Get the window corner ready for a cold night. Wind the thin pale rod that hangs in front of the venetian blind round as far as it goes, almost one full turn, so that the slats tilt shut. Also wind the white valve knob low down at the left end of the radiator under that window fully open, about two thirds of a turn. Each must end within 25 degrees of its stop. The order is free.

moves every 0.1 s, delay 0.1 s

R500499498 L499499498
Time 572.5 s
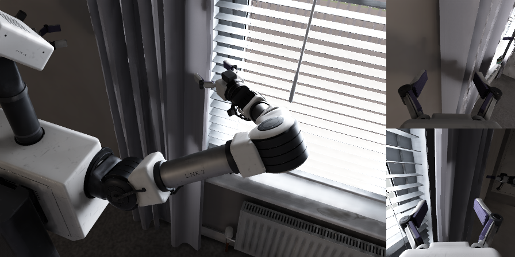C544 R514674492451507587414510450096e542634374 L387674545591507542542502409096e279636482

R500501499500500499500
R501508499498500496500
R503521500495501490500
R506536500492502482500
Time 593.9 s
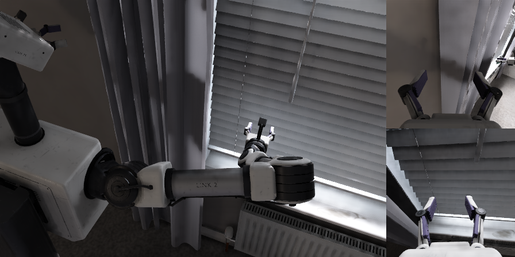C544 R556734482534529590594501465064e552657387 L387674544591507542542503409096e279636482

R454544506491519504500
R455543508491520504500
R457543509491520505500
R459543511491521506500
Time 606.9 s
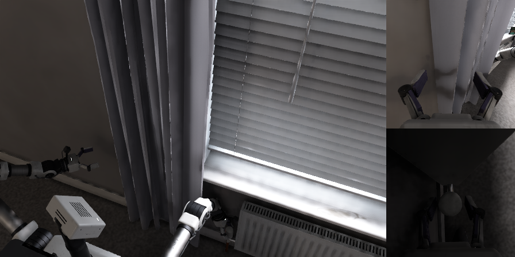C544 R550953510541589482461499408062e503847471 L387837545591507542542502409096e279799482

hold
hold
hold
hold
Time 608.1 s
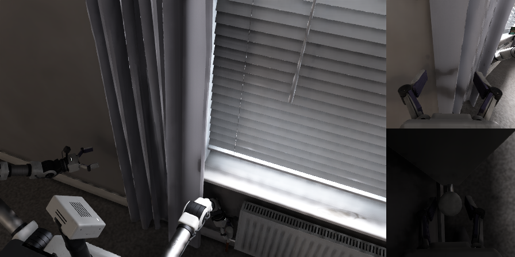C544 R550953510541589482461499408062e503847471 L387837545591507542542502409096e279799482

R502500500500500500460
R501500500501500500460
R501500501501500500490
R501500501501498499490
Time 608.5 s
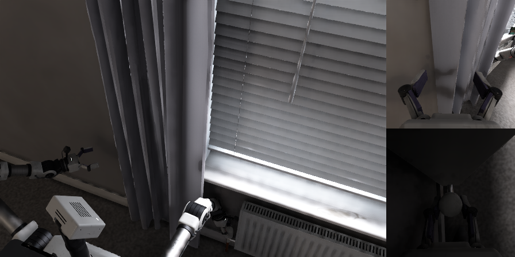C544 R550952510541589482460499408042e503848470 L387837545591507542542502409096e279799482

R500500500501490499490
R501500500501480500500
R501500500501470500500
R502500500501464500500 L501499499
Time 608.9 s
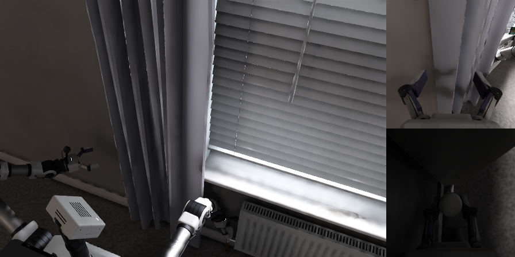C544 R550952510543589487473499404042e504845470 L386837545591507542542502409096e279799482

R502500500501461500500
R502500500502460500500
R502500500502462501500
R502500500501464501500
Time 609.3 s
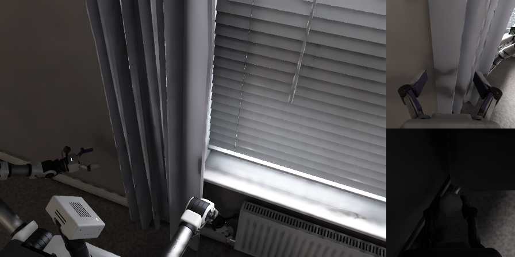C544 R550953510543589515533500406042e510835467 L387837545591507542542502409096e279798482

R502500500501469501500
R502500500501475501515
R502500500501485501510
R501500499
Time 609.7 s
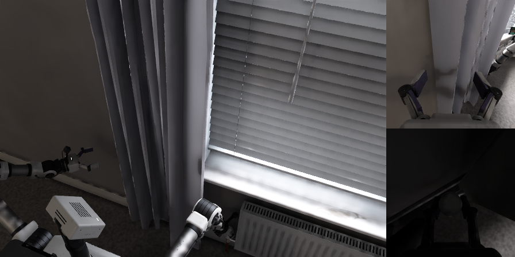C544 R550953510534589529565500424045e515834463 L387837545591507542542502409096e279799482

R500499499500499500500
hold
R500499500501506500500 L500499499
R500499500501516500500
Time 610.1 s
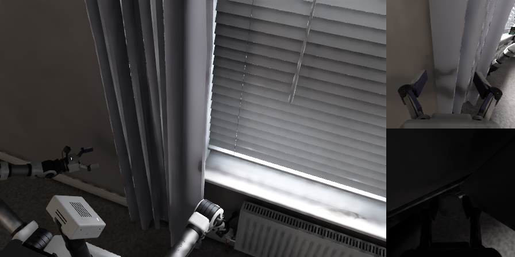C544 R551953510532589531569500428053e516833462 L387837545591507542542502409096e279799482

R500499500500526500500
R500499500499532500500
R499500500499536500500
R498500499500538500500
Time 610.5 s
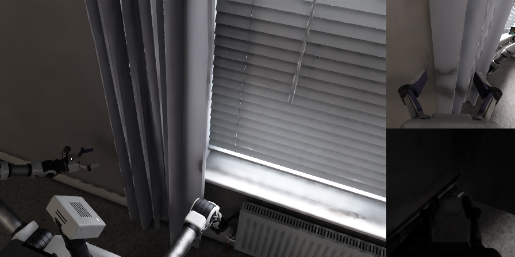C544 R551952510541589520543500410053e511835466 L387837545591507542542502409096e279799482

R498500499500539500500
R499500500500540500500
R499500501500536500500
R499500500500528500500
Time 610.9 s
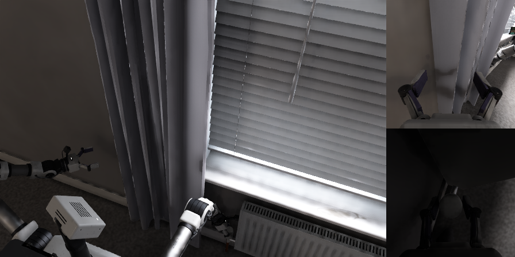C544 R551952510545589495488500401053e505842470 L387837545591507542542502409096e279799482

R499500500500518500460
R500500500500508500460
R500500500500502500460
R501499500501500500460
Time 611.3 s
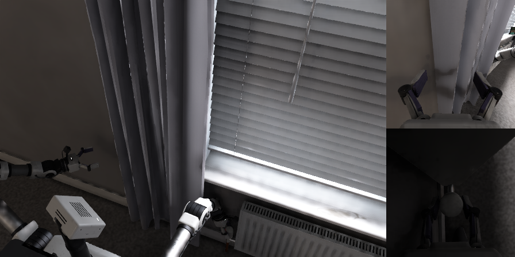C544 R550953510541589482461499408043e503848470 L387837545591507542542502409096e279799482

R501499501501500500490
R501499501501500500490
R501499501501494500490
R501499500501485500500
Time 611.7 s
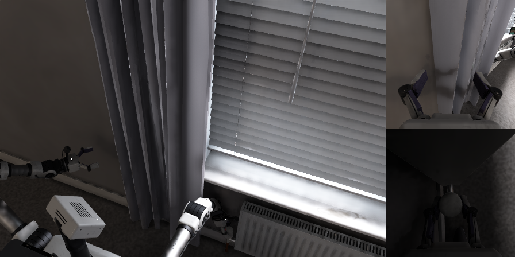C544 R550953510541589482460499408042e503848470 L387837545591507542542502409096e279799482

R501499500501475499500
R502499500501467499500
R502499500501461500500
R502499500501460500500
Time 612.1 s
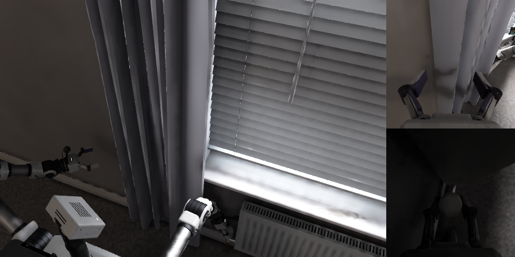C544 R550953510545589498498499400042e506839469 L387837545591507542542502409096e279798482

R502499500501461500500
R502499500501463500500 L500499499
R502499500501466501500
R502499500501472501500
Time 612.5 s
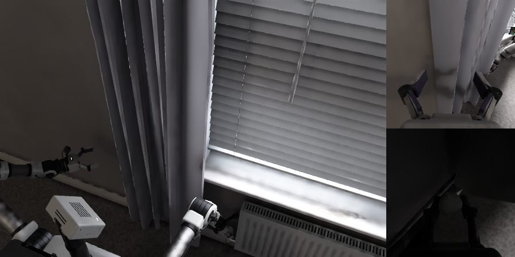C544 R550953509539589522550499413042e512834465 L387837545591507542542502409096e279799482

R502499500501479501514
R502499500501489500511
hold
hold
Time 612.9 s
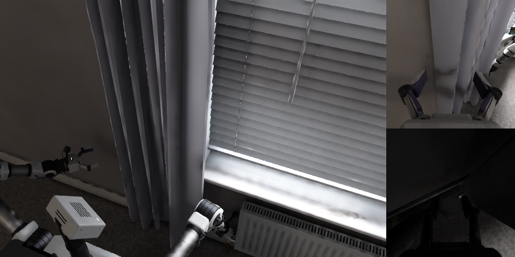C544 R551953510532589531569500428053e516833462 L387837545591507542542502409096e279799482

hold
hold
R500499500500509500500
R500499500500520500500
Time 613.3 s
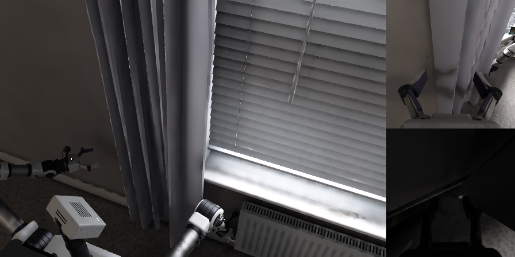C544 R551953510532589531569500428053e516833462 L387837545591507542542502409096e279799482

R499500500500529500500
R499500499500533500500
R499500499500537500500
R499500500500539500500
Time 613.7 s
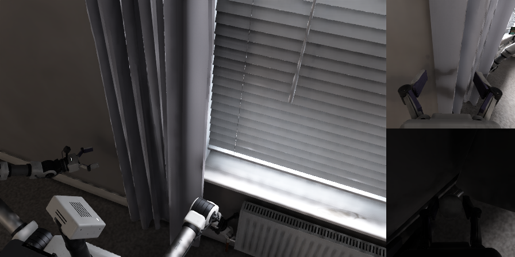C544 R551953510543589515533500406053e508836467 L387837545591507542542502409096e279799482

R499500500500540500500
R498500500500540500500
R498499500500534501500
R499500500500525501460
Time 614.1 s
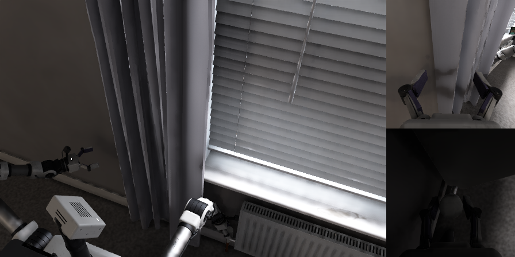C544 R551953510544589490478500402053e504845470 L387837545591507542542502409096e279799482

R500500500500514500460
R500500500500506500460
R500499501500501500460
R501499501500499500490
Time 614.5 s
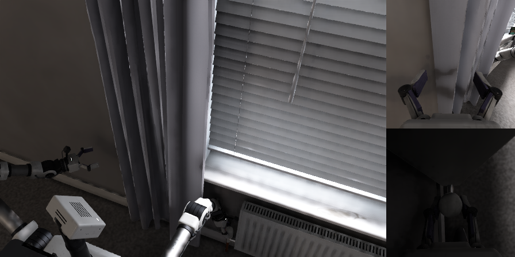C544 R550953510541590482460499408042e504848470 L387837545591507542542502409096e279799482

R501499501500492499490
R501499500501482499490
R501499500501471500500
R501499500501464500500 L501499499
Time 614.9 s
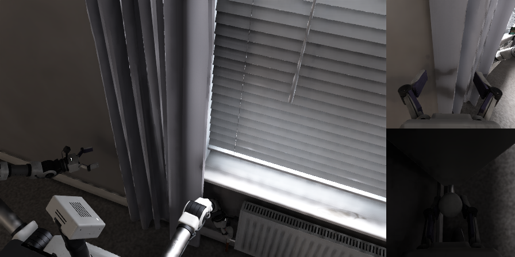C544 R550953510543589486471499404042e504846470 L386837545591507542542502409096e279799482

R502499500501461500500
R502499500501460501500
R502499500501461501500
R502499500501463500500
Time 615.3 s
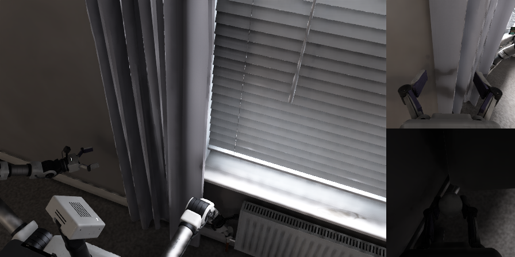C544 R550953510544589510523499403042e507837468 L387837545591507542542502409096e279798482

R502499500501468500500 L500499499
R502499500501474501500
R502499500501482501514
R502499500501491501510
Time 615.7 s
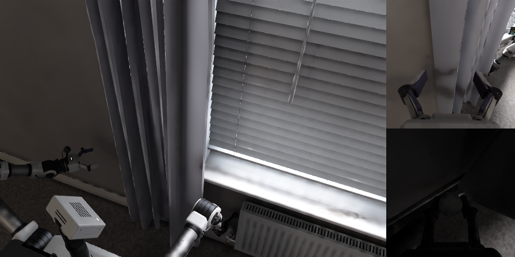C544 R550953509535589528564499423042e514834464 L387837545591507542542502409096e279799482

hold
R499499499
R499499500500505500500 L500499499
R500499500500514500500
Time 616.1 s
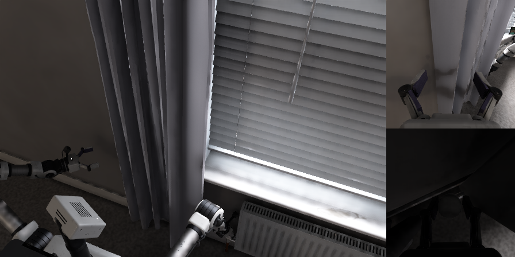C544 R551953510532589531569500428053e516834463 L387837545591507542542502409096e279799482

R499499500500524500500
R500499499500531500500
R499500499500535500500
R499500499500538500500
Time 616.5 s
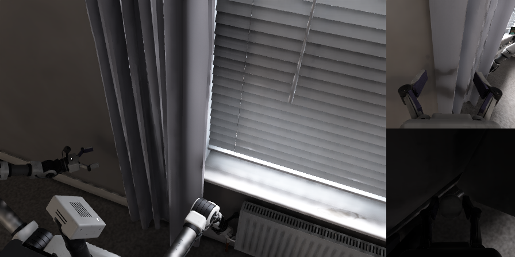C544 R551952510540589521545500411053e511835466 L387837545591507542542502409096e279799482

R498500500500540500500
R498500500500540500500
R498500500500537500500
R499500500500530500500
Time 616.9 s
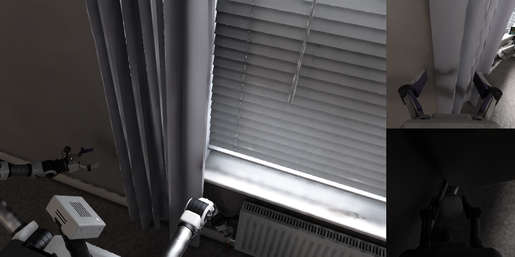C544 R551953510545589496491500400053e505841470 L387837545591507542542502409096e279799482

R500500500500520500460
R500500500500510500460
R500500500500503500460
R500499501500500500490
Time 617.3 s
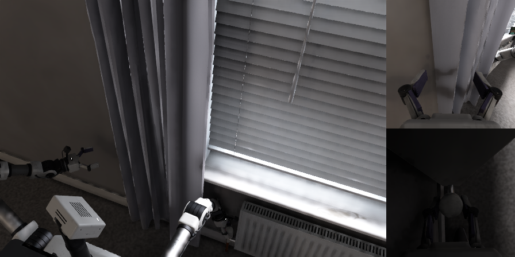C544 R550953510541589482460500408042e503848470 L387837545591507542542502409096e279799482

R500499501500499500490
R500499501500499500490
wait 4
R501499501501491500500
R501499501501482500500
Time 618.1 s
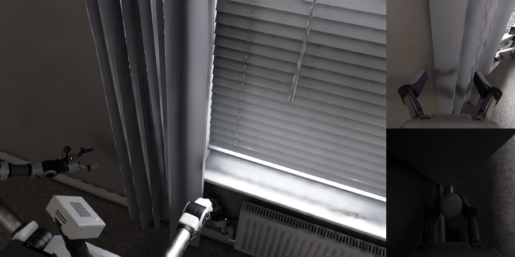C544 R550953510541589482460500408042e503848470 L387837545591507542542502409096e279799482

R501499500501474500500
R501499500501469500500
R501499500501466500500
R501499500501465500500 L500499499
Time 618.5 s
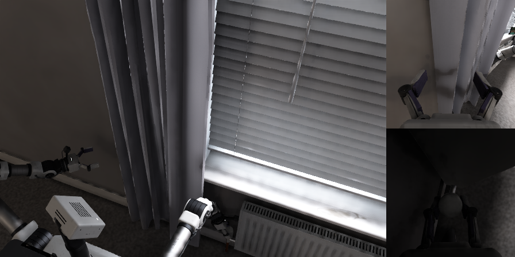C544 R550953510545589496492499400042e505841470 L387837545591507542542502409096e279798482

R501499500501465501500
R502499500501467501500
R501499500501471501500
R501499500501477500500
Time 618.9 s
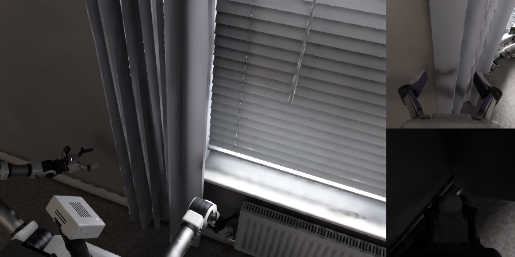C544 R550953510541589517540499408042e510835467 L387837545591507542542502409096e279799482

R501499500501482500500
R501499500501486501500
R501499499501487501500
R501499499501488500500
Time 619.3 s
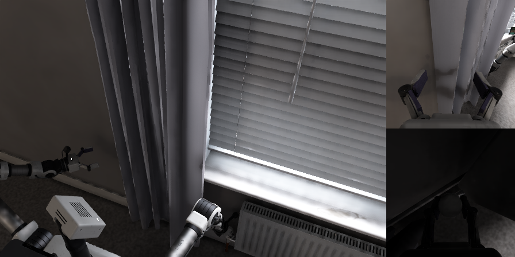C544 R551953510535589528563500422042e515834463 L387837545591507542542502409096e279799482

R500499499500492500500 L501499499
hold
hold
hold
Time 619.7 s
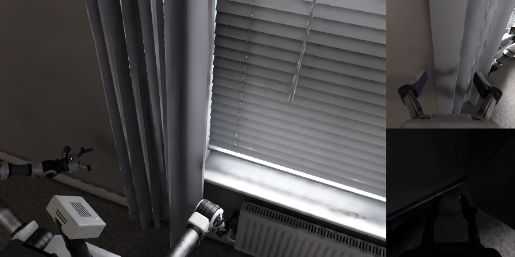C544 R551953510533589531567501426042e516834463 L387837545591507542542502409096e279798482

R499499499499497500514
R499499499499497500510
hold
R500499499500498500500
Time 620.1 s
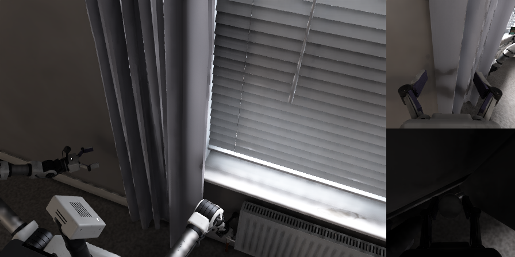C544 R551953510533589531568501427054e516834462 L387837545591507542542502409096e279798482

R498495497
R495488494
R491479490
R488471486
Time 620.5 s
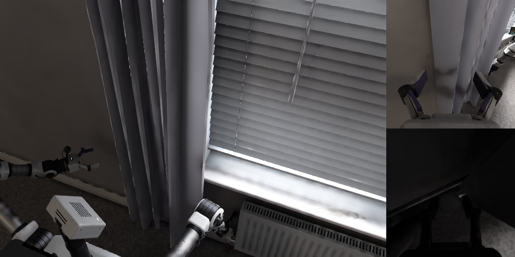C544 R550950508532589532570500428053e516828461 L387837545591507542542502409096e279798482

R484466479
R481465472
R478467466500500500527
R477470462
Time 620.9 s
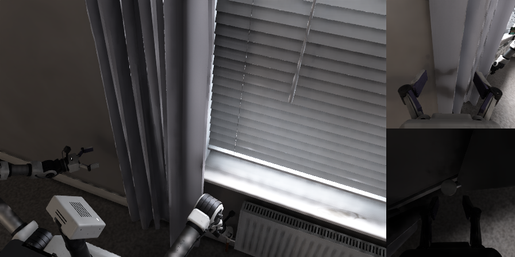C544 R544938501532589532570501428053e516816457 L387837545591507542542502409096e279798482

R476475459
R476478457
R479482461
R484487468
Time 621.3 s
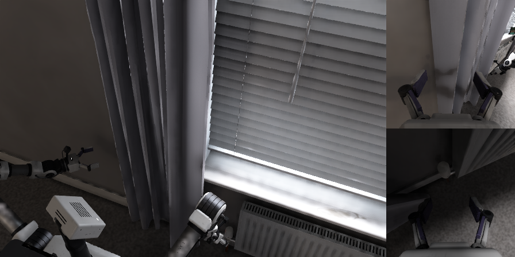C544 R534926485533589533570501429080e518802448 L387837545591507542542502409096e280798482

R490493479
R495497490
hold
hold
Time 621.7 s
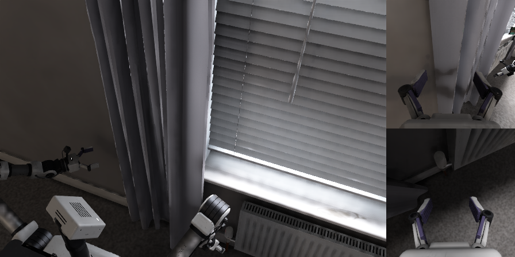C544 R530923476532589532570501429080e520798442 L387837545591507542542502409096e280798482

hold
hold
hold
R500500500
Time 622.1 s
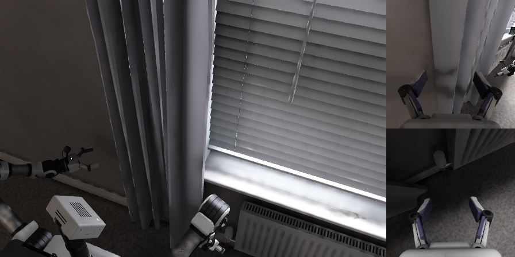C544 R530923476532589532570500428080e520798443 L387837545591507542542502409096e280798482

hold
hold
hold
hold
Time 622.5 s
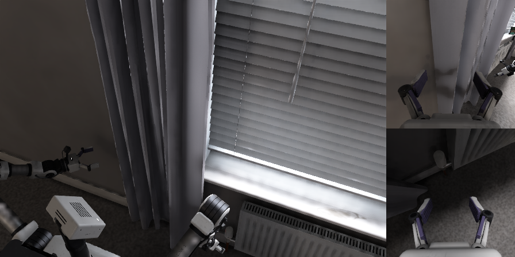C544 R530923476532589532570500428080e520798443 L387837545591507542542502409096e280798482

done
